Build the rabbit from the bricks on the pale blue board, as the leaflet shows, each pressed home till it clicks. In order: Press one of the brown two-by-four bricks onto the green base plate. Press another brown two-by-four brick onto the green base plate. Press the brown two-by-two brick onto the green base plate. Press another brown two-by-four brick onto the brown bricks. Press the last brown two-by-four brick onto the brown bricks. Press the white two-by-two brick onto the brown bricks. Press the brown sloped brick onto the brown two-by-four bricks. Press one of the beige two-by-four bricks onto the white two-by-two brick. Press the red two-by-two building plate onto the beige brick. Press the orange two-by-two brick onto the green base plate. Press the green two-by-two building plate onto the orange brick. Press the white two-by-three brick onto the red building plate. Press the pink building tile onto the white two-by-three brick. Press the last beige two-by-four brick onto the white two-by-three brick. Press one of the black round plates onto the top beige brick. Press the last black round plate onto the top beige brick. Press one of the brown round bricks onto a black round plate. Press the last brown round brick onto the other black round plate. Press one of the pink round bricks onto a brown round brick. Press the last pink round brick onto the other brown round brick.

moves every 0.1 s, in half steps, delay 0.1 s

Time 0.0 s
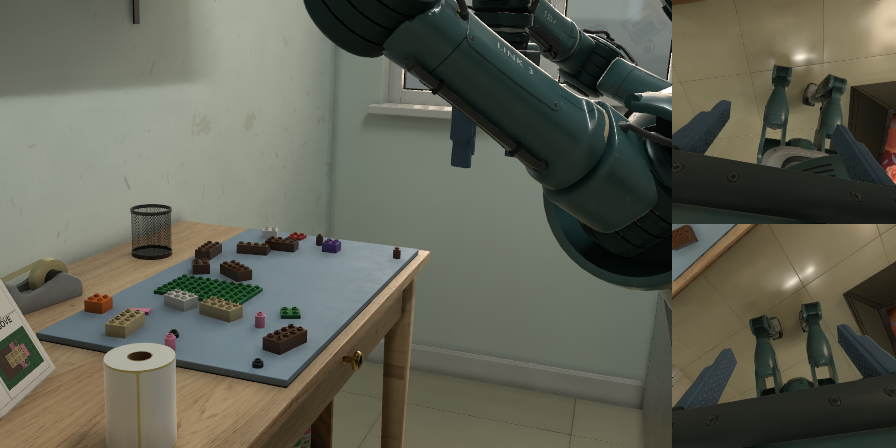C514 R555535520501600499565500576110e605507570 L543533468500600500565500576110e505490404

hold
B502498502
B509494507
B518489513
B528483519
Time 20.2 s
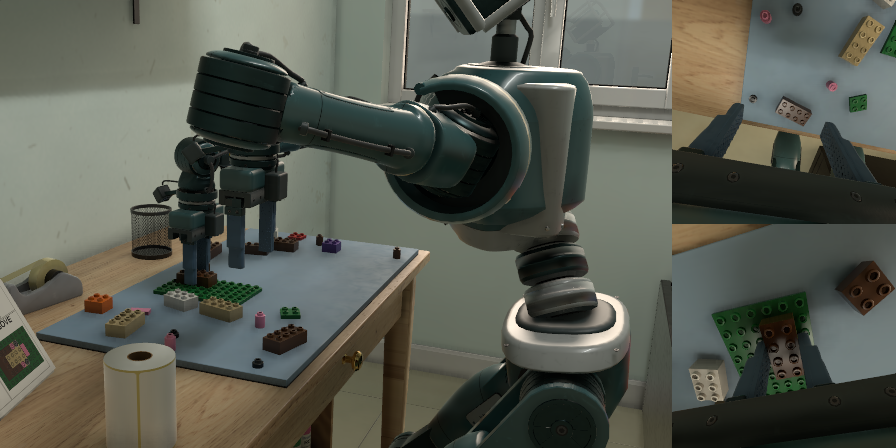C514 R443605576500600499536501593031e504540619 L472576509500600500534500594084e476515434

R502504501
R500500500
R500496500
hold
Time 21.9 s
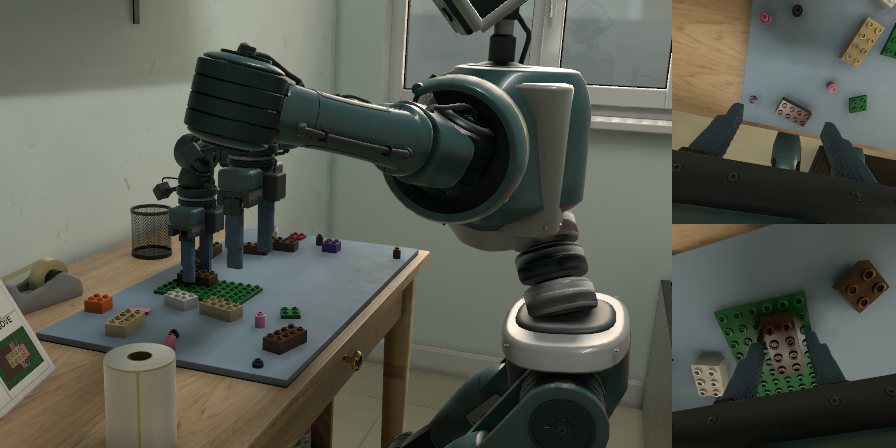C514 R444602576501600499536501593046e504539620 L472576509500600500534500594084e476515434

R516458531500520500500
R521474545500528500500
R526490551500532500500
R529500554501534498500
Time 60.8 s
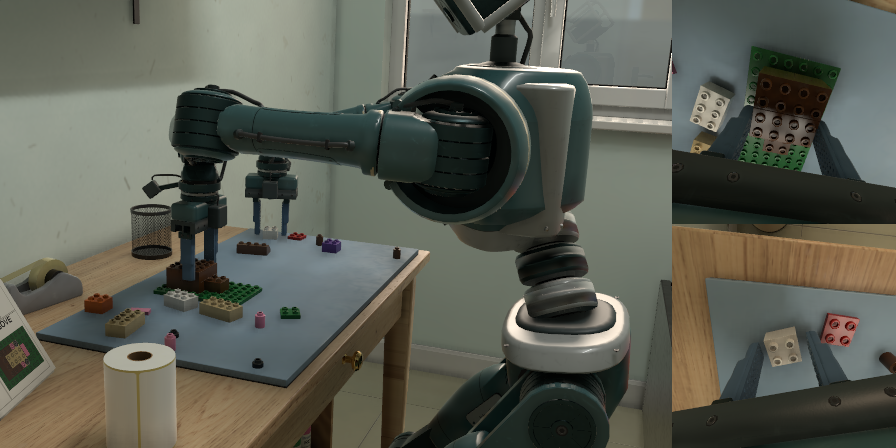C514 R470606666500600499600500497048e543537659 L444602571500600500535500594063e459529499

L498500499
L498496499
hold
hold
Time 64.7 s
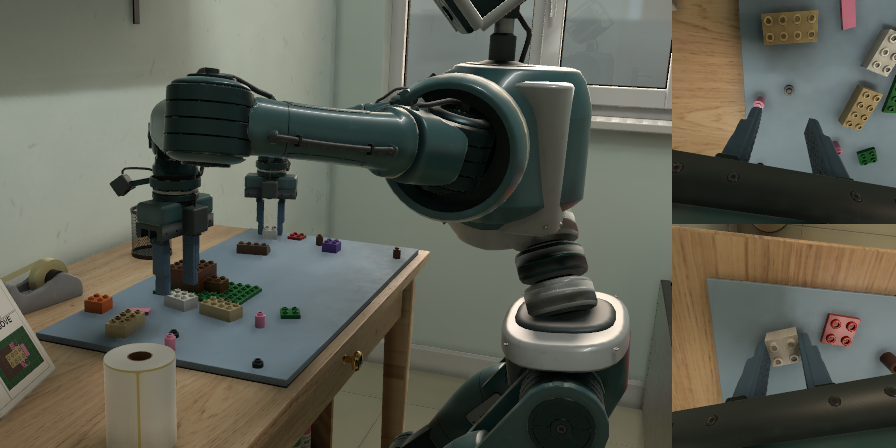C514 R469606666500600499600500497031e543537659 L445590515500600500550499587048e468521444

R500458497500498500500
R498444480500492500500
R497446459500486500500
R491466437500478500500
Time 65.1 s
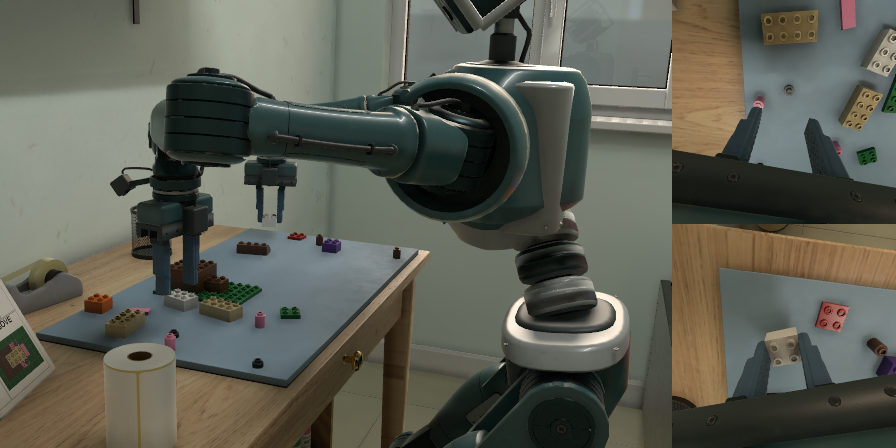C514 R469597664499600499600501501031e544534660 L445590515500600500550499587048e468521444

R489488420498472499500
R487498410498468499500
R484498411500468500500
R484498414500468500500
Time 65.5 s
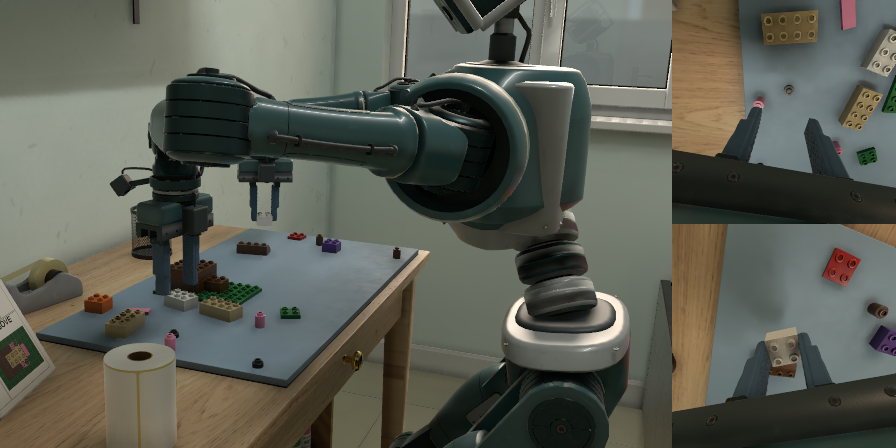C514 R467594646500600499598500522031e541532659 L445590515500600500550499587048e468521444

R484498411500468500500
R484496411500468500500
R487496410500468500500
R487496410498468499500
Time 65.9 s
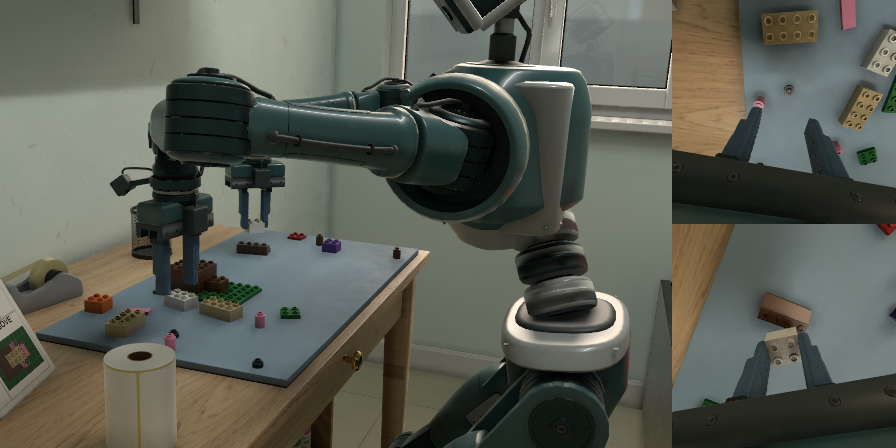C514 R463593627500600500589500545031e534532655 L445590515500600500550499587048e468521444

R487496410498468499500
R485498412500470500500
R485498412500470500500
R484498414499468502500e457494461 Le501500498
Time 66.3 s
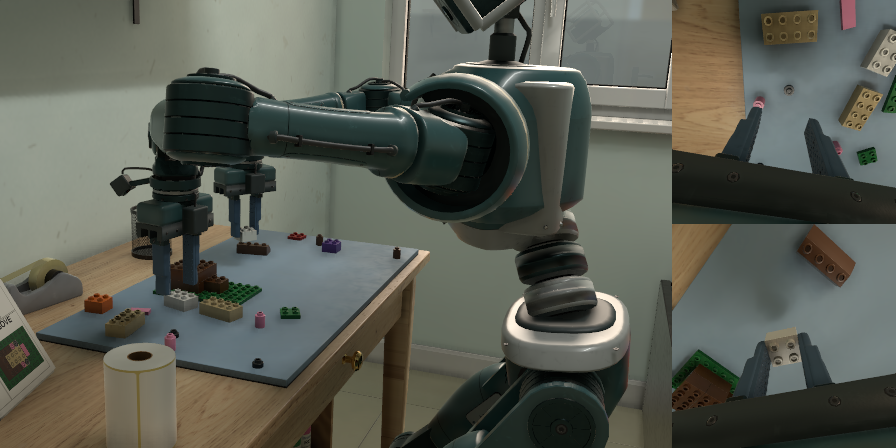C514 R460592608501600500577500564031e525532649 L445590515500600500550499587048e468521444

R484498414499468502500
R487496413500468500500 L500500500500502500500
R488496412500468500500
R487498413500468500500
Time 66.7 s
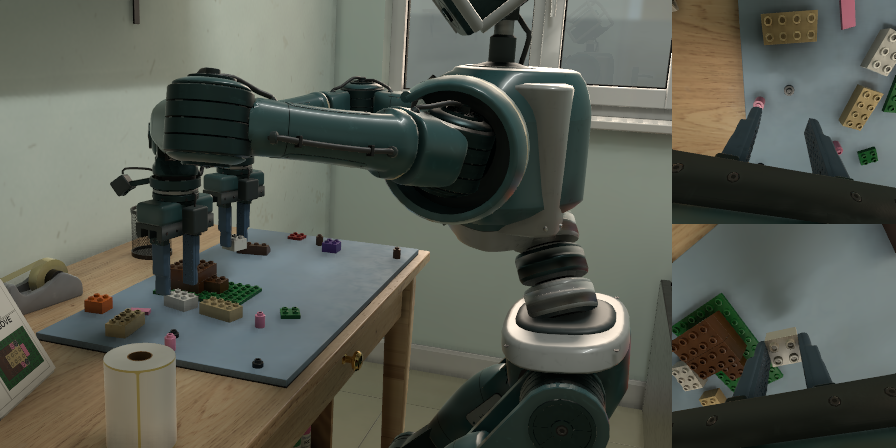C514 R458592591500600499561500579031e516531639 L445590515500600500550499587048e468521444

R486500415500470500500
R486506418500472500500
R489514427499474502500
R492524455499484502500
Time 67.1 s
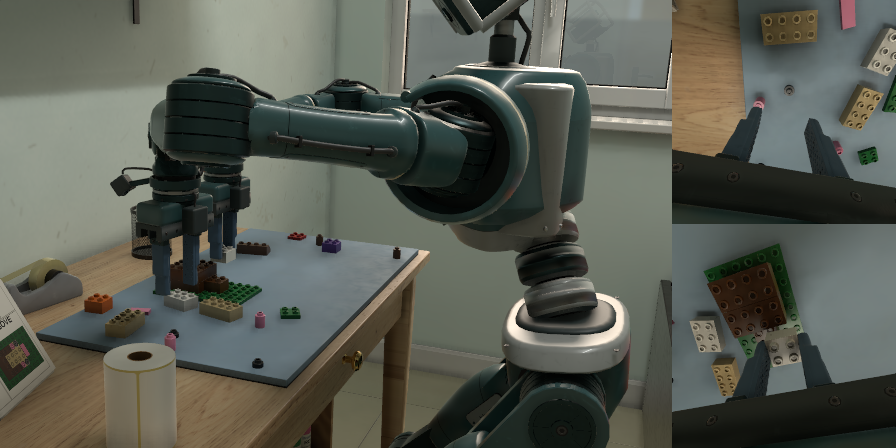C514 R455592573501600500542500591031e507532627 L445590515500600500550499586048e468521444

R496530486
R499522502
hold
hold
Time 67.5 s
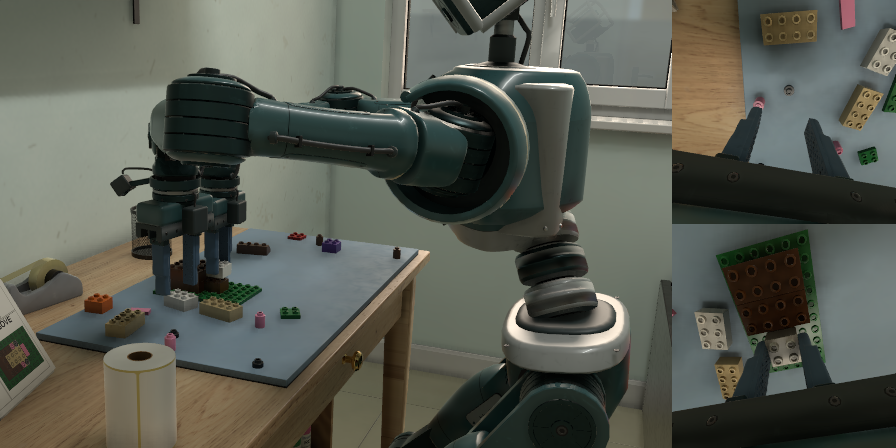C514 R454597568500600499535500594031e505535622 L445590515500600500550499586048e468521444

hold
R498500499500498500500
hold
R498502499
R497504500
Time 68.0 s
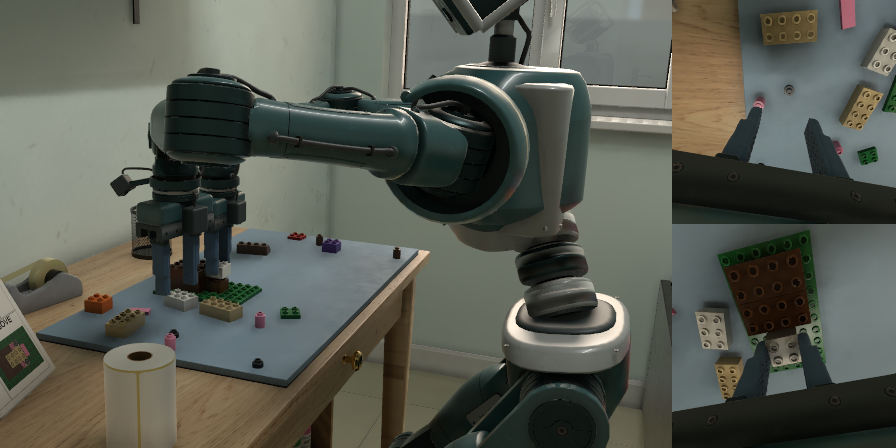C514 R454597567500600499534500594031e505535622 L445590515500600500550499586048e468521444

R497504500
R497502500
hold
hold
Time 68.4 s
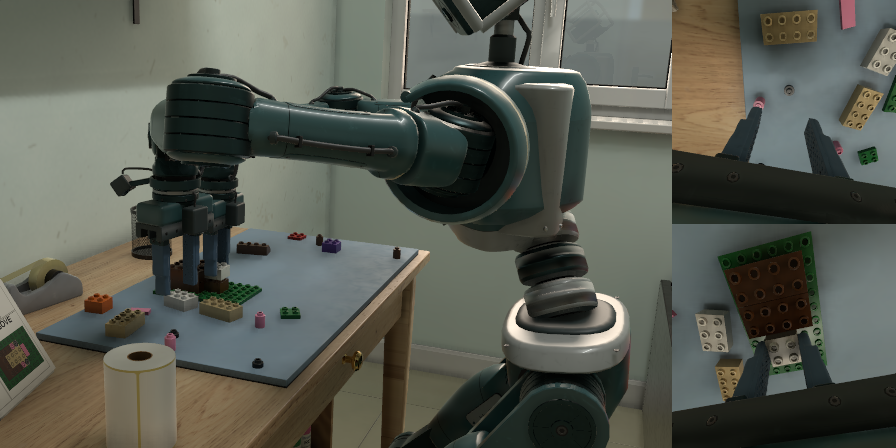C514 R453598567500600499534500594031e505535622 L445590515500600500550499586048e468521444

hold
R499502502
hold
R497502500
R497500500501500498500
hold
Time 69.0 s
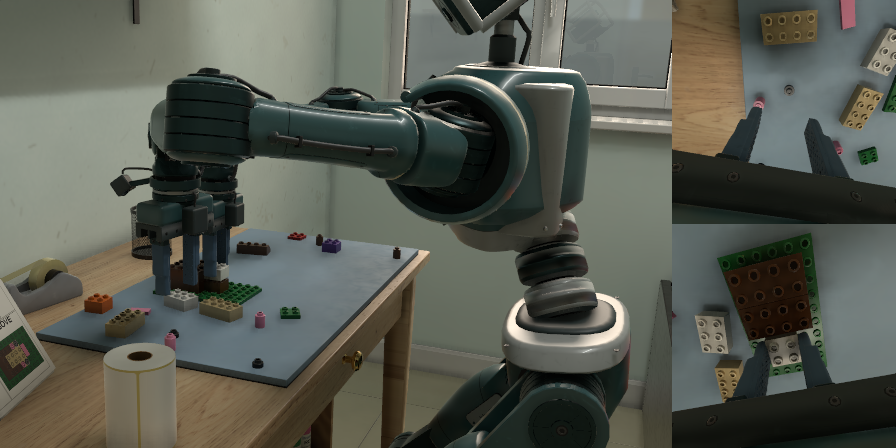C514 R453598568500600499535500594031e505536622 L445590515500600500550499586048e468521444

R500500500500500500500
hold
hold
hold
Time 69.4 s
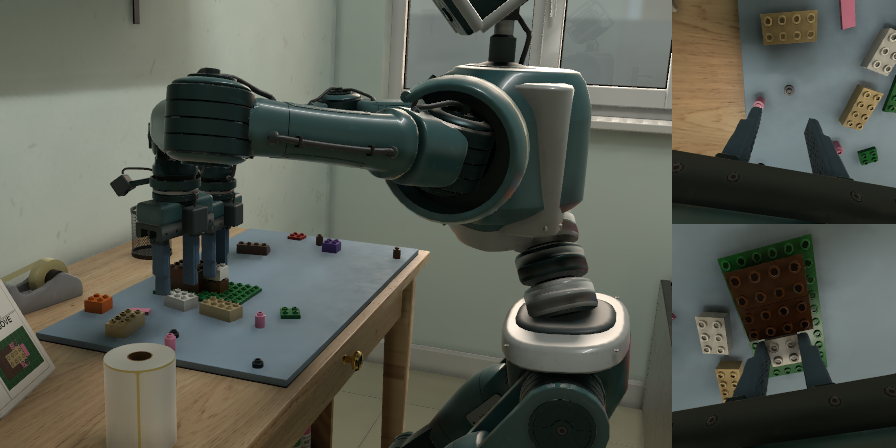C514 R453598568501600500535500594031e505536621 L445590515500600500550499586048e468521444

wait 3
R500504503
R500508503
R500512500
R500516500
R500520500
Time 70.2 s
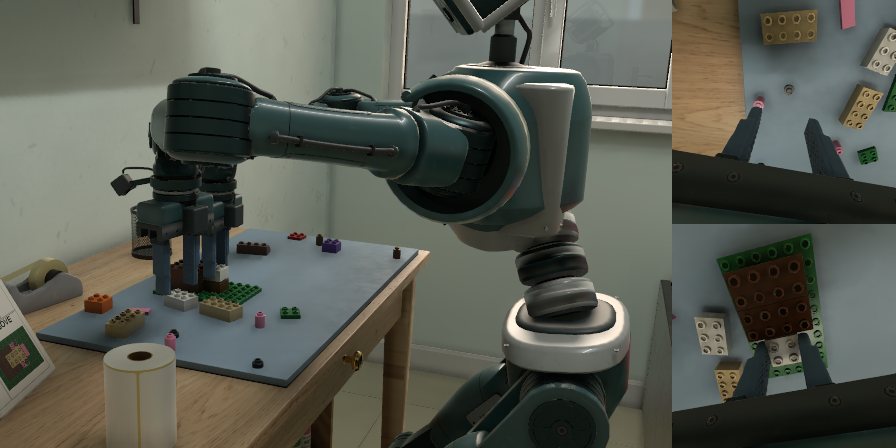C514 R453599568501600500535500594031e505536621 L445590515500600500550499586048e468521444

R500520500
R500524500
R500528500
R500528500
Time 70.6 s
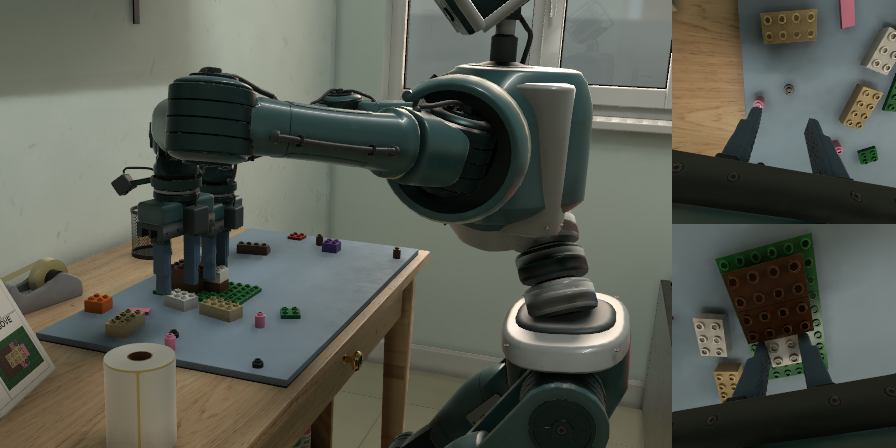C514 R453600568500600500535500594031e505536621 L445590515500600501550499586048e468521444

L497500500
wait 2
R500518500
R500512500
R501506498
R501500498
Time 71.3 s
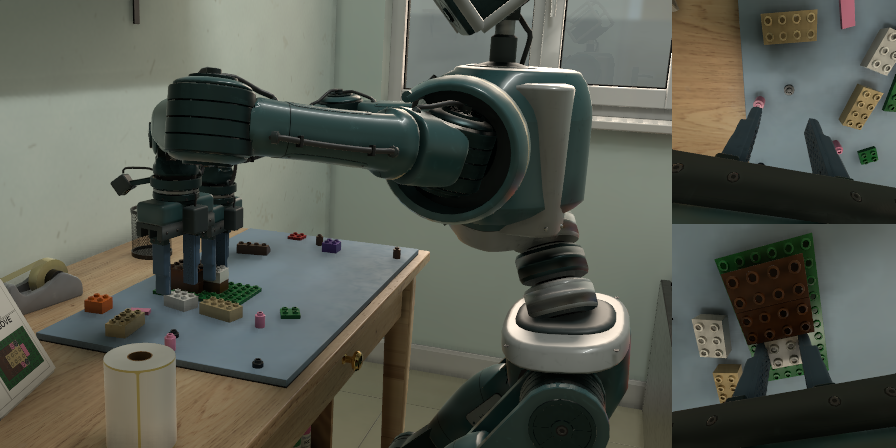C514 R453600568500600500535500594031e505537621 L445590515500600500550499586048e468521444

R501498498
R500496500
hold
hold
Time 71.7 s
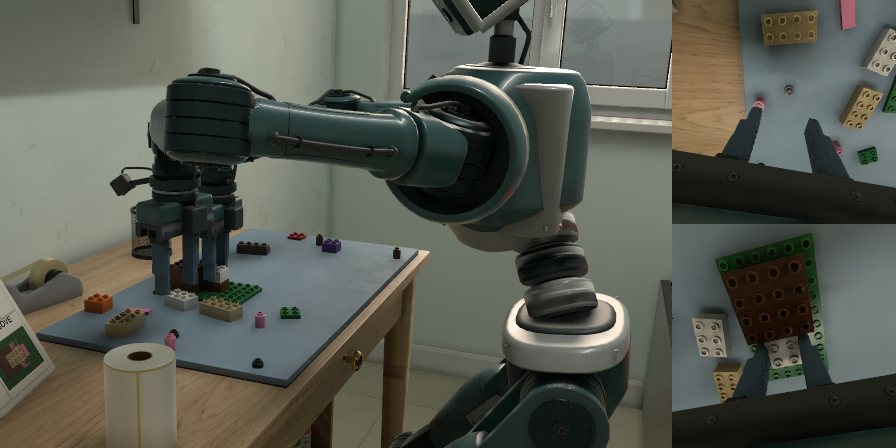C514 R453600568501600500535500594031e505536621 L445590515500600500550499586048e468521444

hold
R500502500
R500504500500500500515
R500504500500500500513
hold
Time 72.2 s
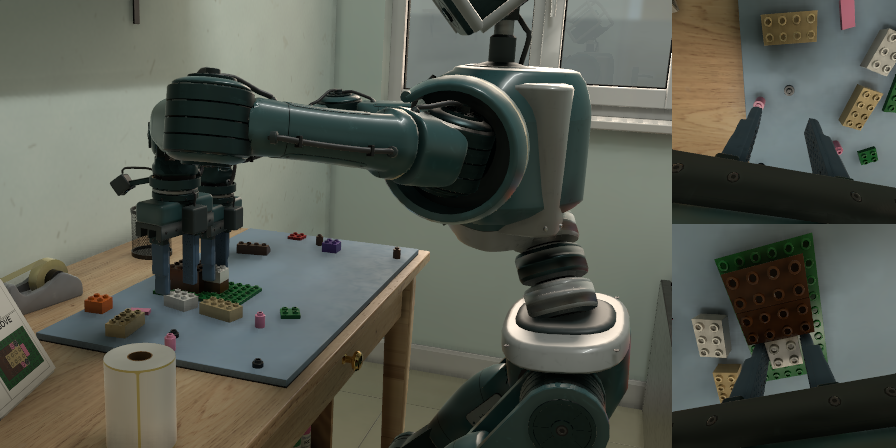C514 R453600568501600500535500594039e505536621 L445590515500600500550499586048e468521444

hold
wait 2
R500476500
R500454503500502500538
R503458522500514500500
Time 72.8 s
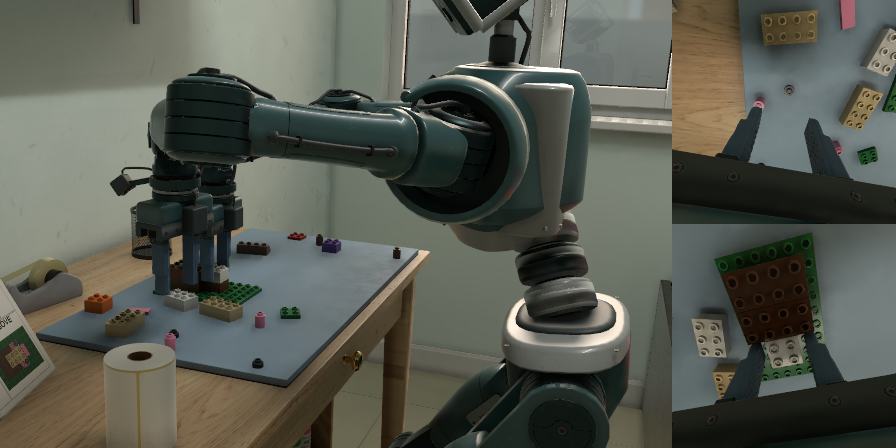C514 R453599568501600500535500594044e505536621 L445590515500600500550499586048e468521444

R508478542500524500500
R508492555500532500500
R509500556500534500500
R510506559500536500500
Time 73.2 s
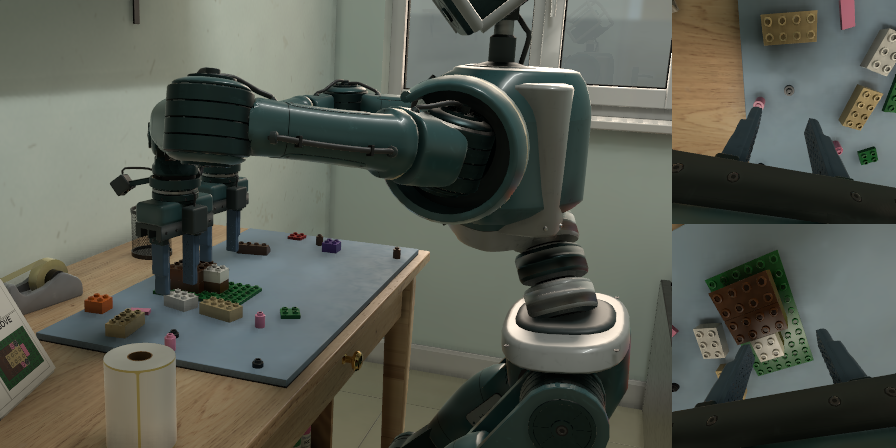C514 R454592575501600500549500587073e508532628 L445590515500600500550499586048e468521444

R510506559500534500500
R510506559500534500500
R510506559500536500500
R507506559498536499500
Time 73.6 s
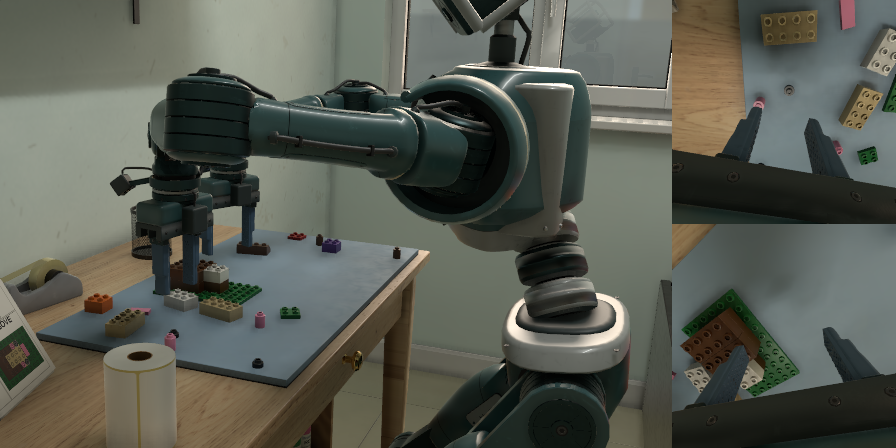C514 R455593586500600499567500574082e513533636 L445590515500600500550499586048e468521444

R507504559498534499500
R508504557501534498500
R508506557501534498500
R508508557500534500500
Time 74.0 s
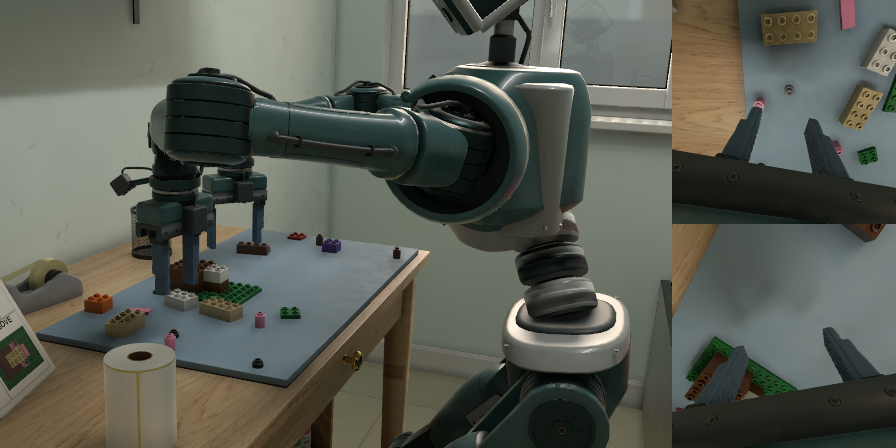C514 R457594599500600498584501554082e519533643 L445590515500600501550499586048e468521444

R510510559500536500500e527496527
R511508557500536500500
R508504557500536500500
R508504557500534500500
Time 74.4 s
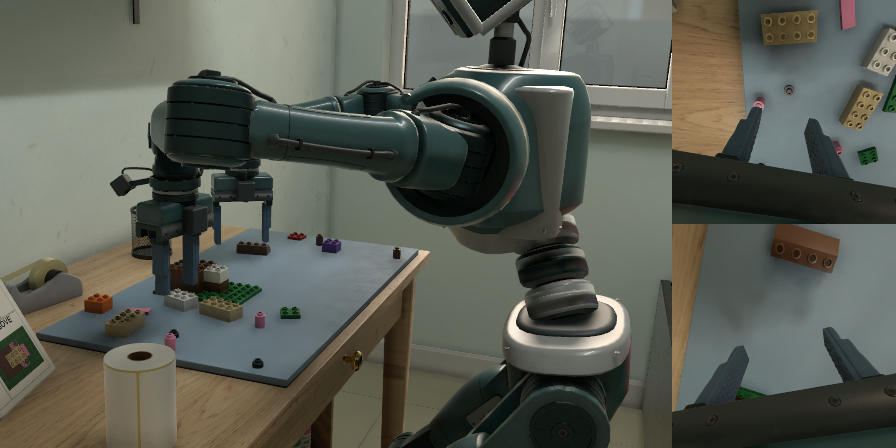C514 R459596613500600498596500526082e525533649 L445590515500600500550499586048e468522444

R511506557500534500500
R510506559500534500500
R508508557501534498500
R507518552501532498500
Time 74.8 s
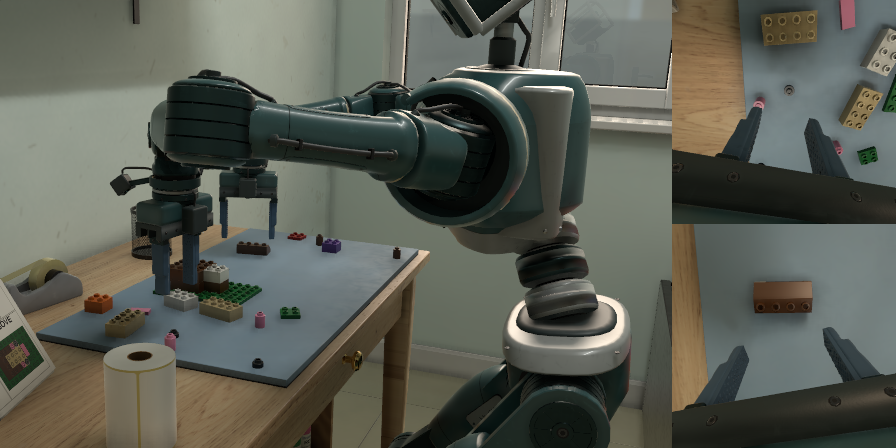C514 R461597624500600498600500504082e531534653 L445590515500600501550499586048e468522444

R508530542502526501500
R504540524502514501500
R502540507500504500500
R500526497
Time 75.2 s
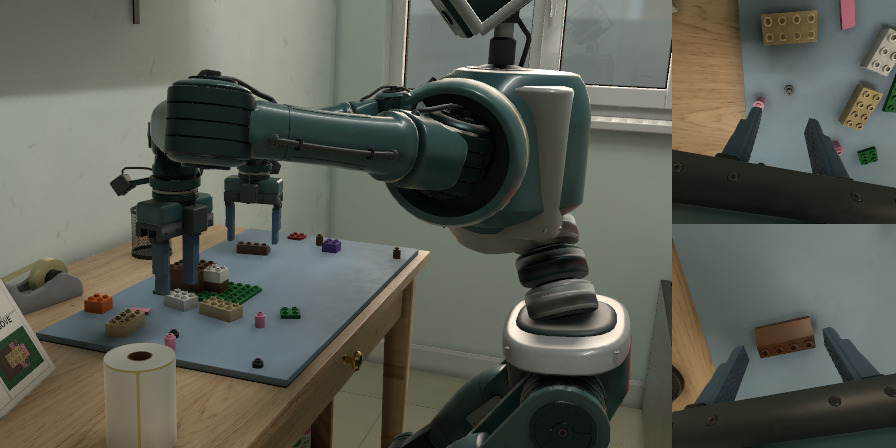C514 R463603634500600499598500482082e534536655 L445590515500600500550499586048e468522444

hold
R500500500
hold
R500500500500500500460
R500500500500500500460
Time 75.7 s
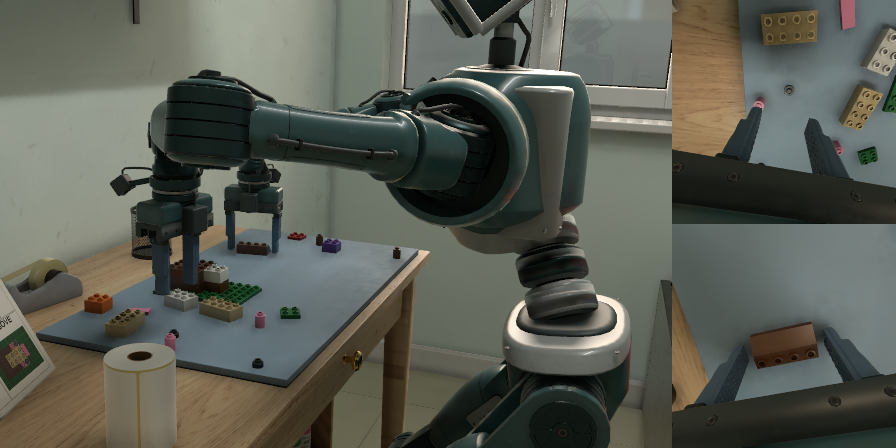C514 R463606634500600499598500482082e534538655 L445590515500600500550499586048e468522444

R500500500500500500460
R500500500500500500460
R500500500500500500490
R500500500500500500490
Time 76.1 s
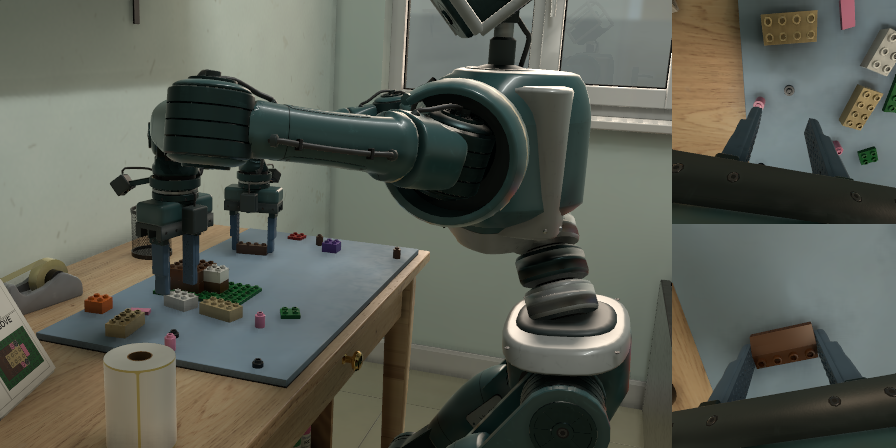C514 R463606634500600499598500482063e534538655 L445590515500600500550499586048e468522444

R500500500500500500490
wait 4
R500478500
R500458497500498500500
R496446489500492500500
R492450478500486500500
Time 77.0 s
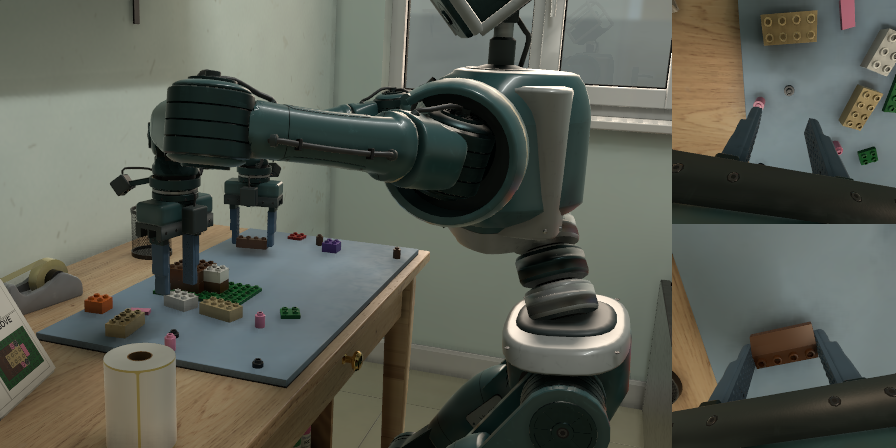C514 R463602634500600499598500483063e534536655 L445590515500600500550499586048e468522444

R484466462500476500500
R480482454500468500500
R480494448500466500500
R480496448500466500500
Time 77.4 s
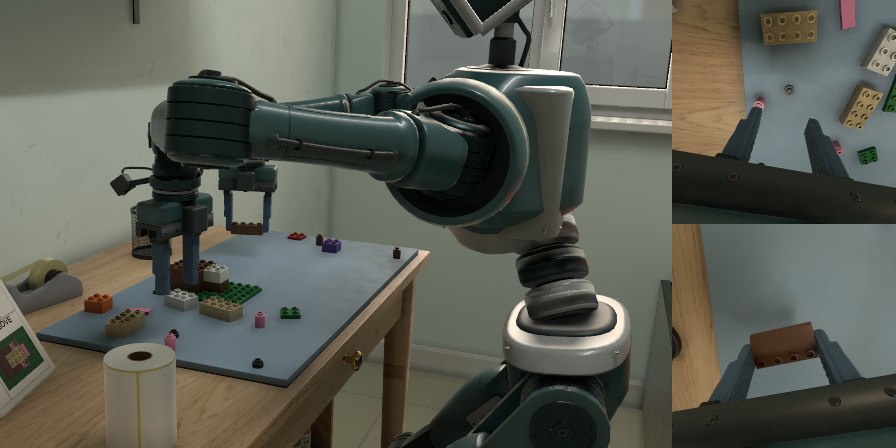C514 R460595628500600499600500496063e530533652 L445590515500600500550499586048e468522444

R479496445500466500500
R479496445500466500500
R479496445500466500500
R478496447500466500500
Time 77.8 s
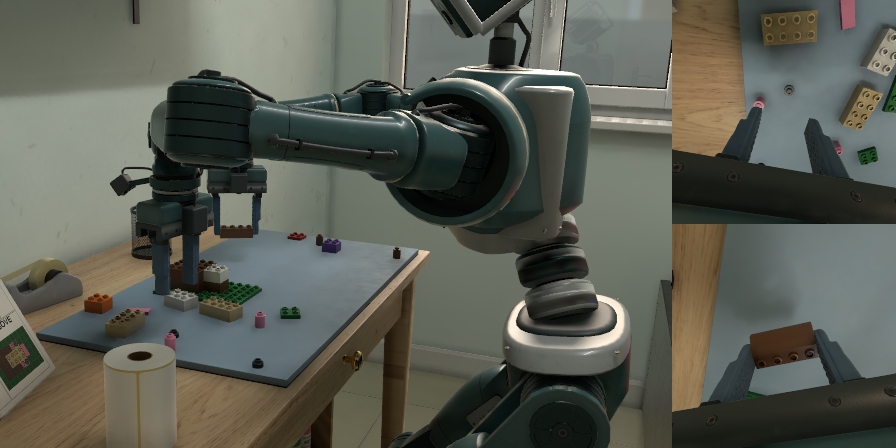C514 R455593615500600499597500525063e524533647 L445590515500600500550499586048e468522444

R478496447500464500500
R479496445500464500500
R481496447500466500500
R480496448500466500500
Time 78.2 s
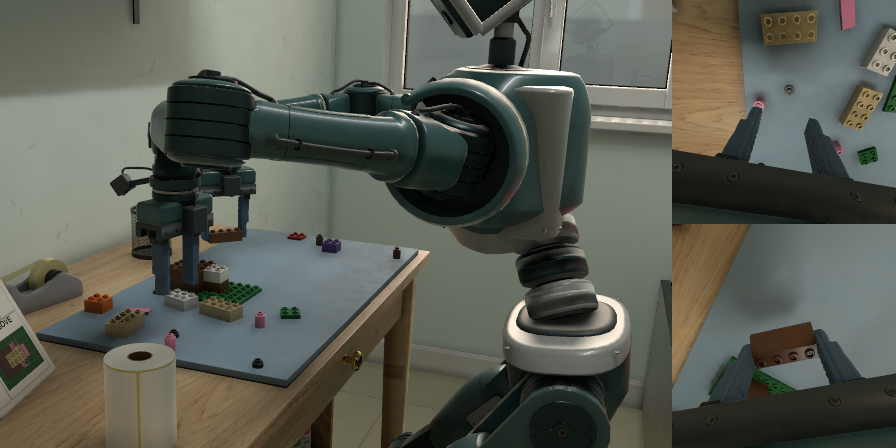C514 R451593605501600499588500547063e517533640 L445590515500600500550499586048e468522444

R477496449500466500500
R477496446500466500500
R477496446500466500500
R477496446499466502500
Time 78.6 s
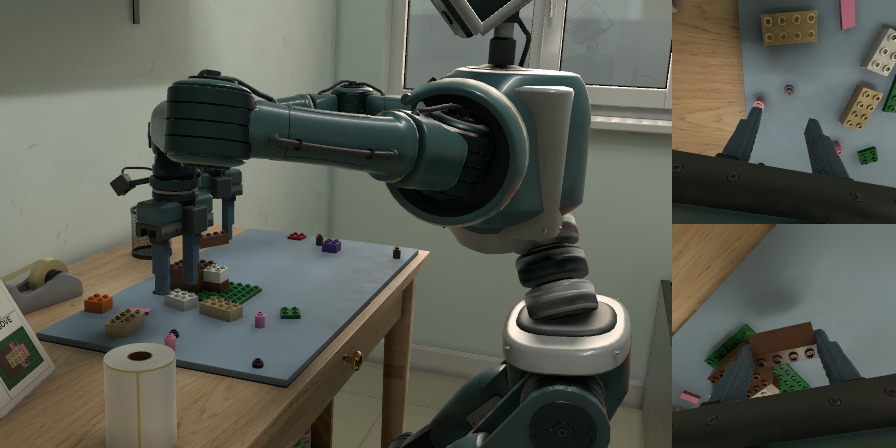C514 R447592594501600499574500568063e510533631 L445590515500600500550499586048e468522444

R477496446499466502500
R477496446500464500500
R478496447500464500500
R480498451500468500500
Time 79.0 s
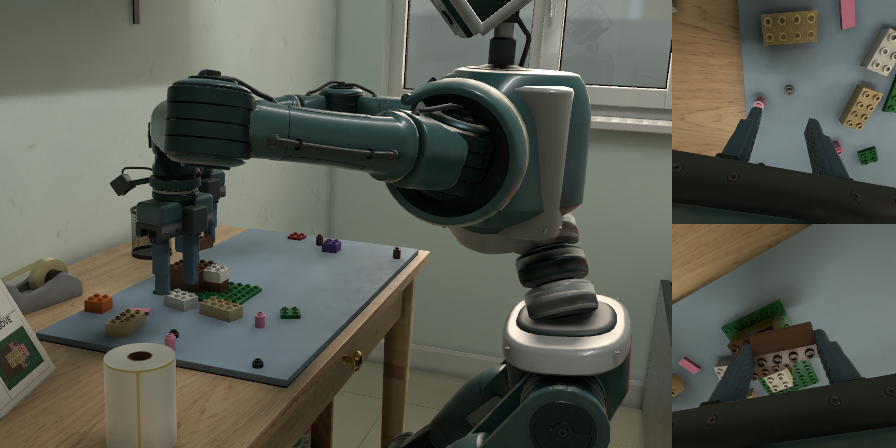C514 R441591581501600499551500586063e504533621 L445590515500600500550499586048e468522444

R488508467500478500500
R494518485500490500500
R497514498499496502500
R498504499
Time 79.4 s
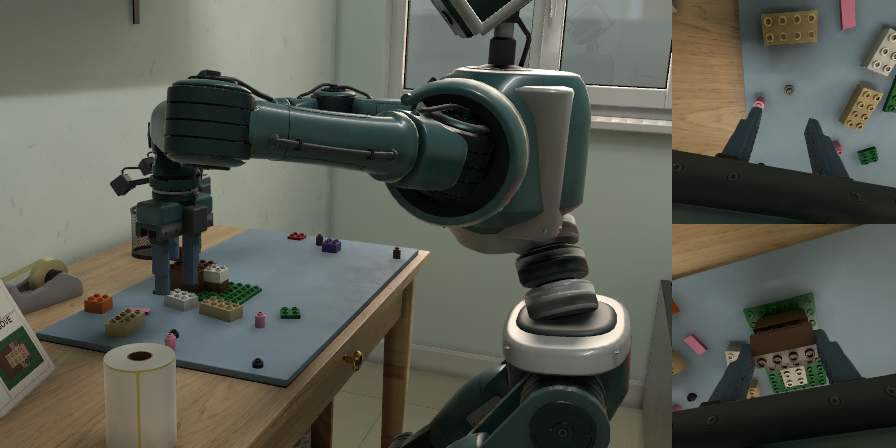C514 R438592573502600500535500594063e501534613 L445590515500600500550499586048e468522444

R500500500
hold
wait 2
R500502500
R503504500501502498500
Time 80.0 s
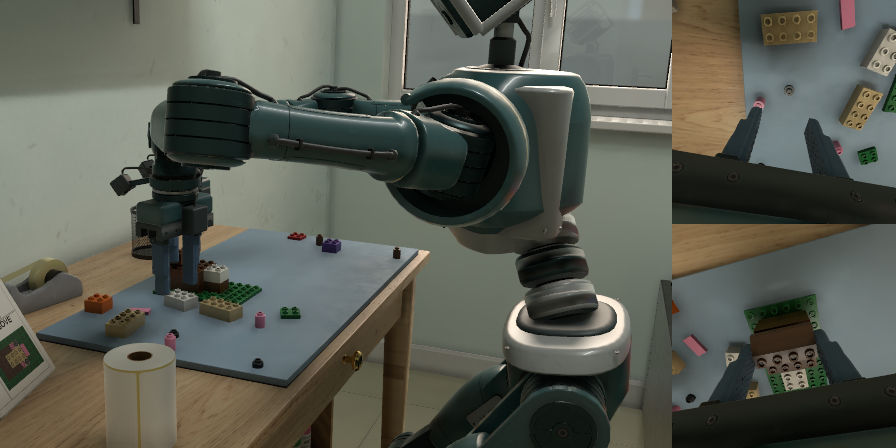C514 R438593573501600499535500594063e501535614 L445590515500600500550499586048e468522444

R503504500
hold
R502502501
hold
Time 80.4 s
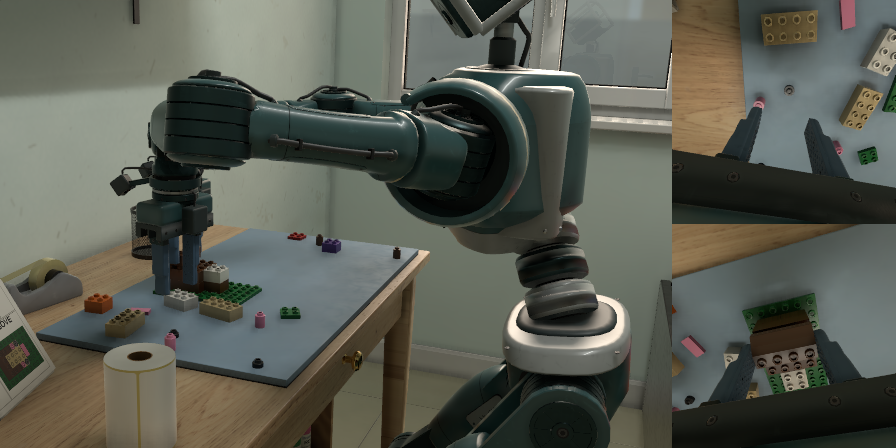C514 R439594573502600500536500593063e501535613 L445590515500600500550499586048e468522444

R500502500
hold
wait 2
R498502499
hold
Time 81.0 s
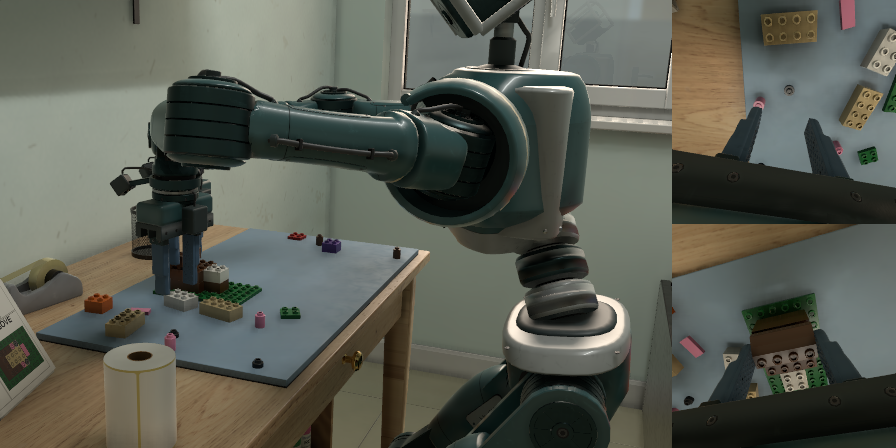C514 R439594573502600500536500593063e501535613 L445590515500600500550499586048e468522444

R500504500
R502508501
R502512501
R502516501
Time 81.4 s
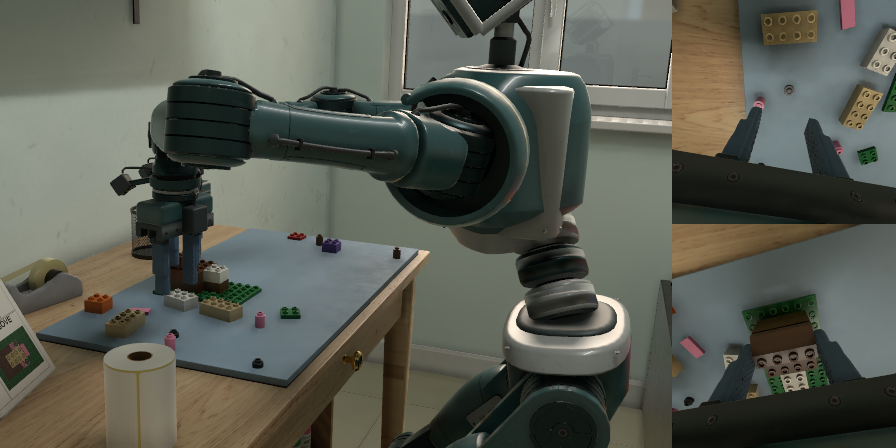C514 R439594573501600500535500594063e501535613 L445590515500600500550499586048e468522444

R502520501
R502526501
R502530501
R502534501
R502534501
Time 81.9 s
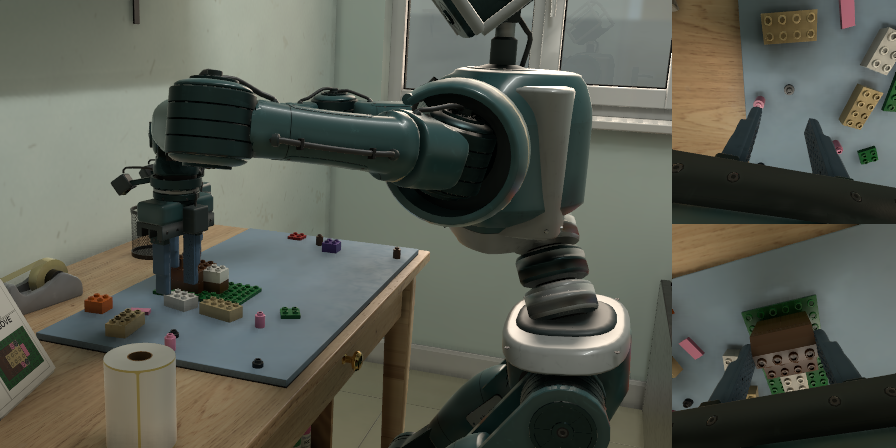C514 R439595573501600500535500594063e501536613 L445590515500600501550499586048e468522444

R502536501
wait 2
R502526501
R503516502
R502510501
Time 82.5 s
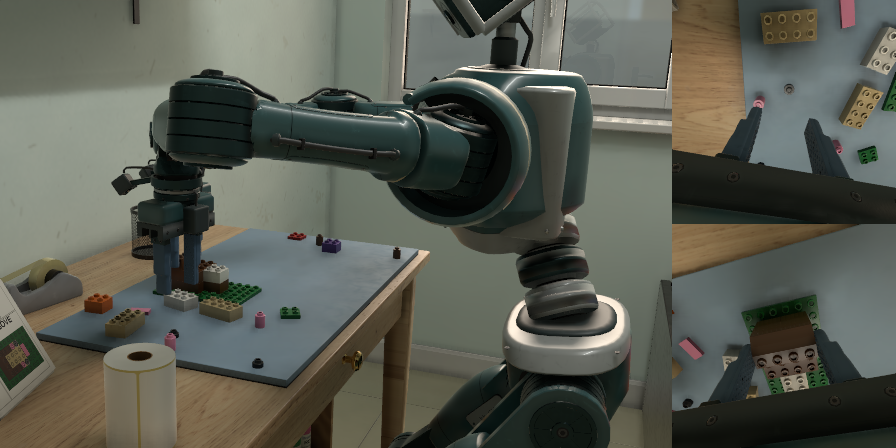C514 R439595573501600500535500594063e501536613 L445590515500600501550499586048e468522444

R503504500
R502500501
R502498501
hold
